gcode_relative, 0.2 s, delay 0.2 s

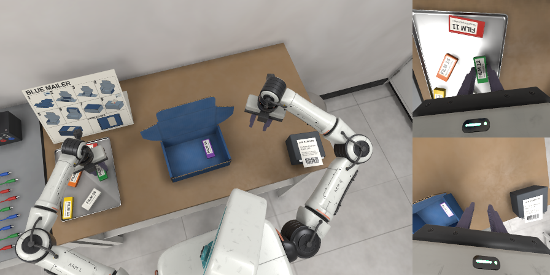R 461 -296 162, 0 0 -100, -58 -82 0, 40. L 527 337 19, 0 0 -100, 14 -99 0, 33. Base. Camera 97 40 1181, 35 -12 -93, -31 -95 1

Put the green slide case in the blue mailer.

T2 G91 G1 X-0.6 Y-1.6 Z35.4 A0.0 B0.0 C-1.0 S25.1
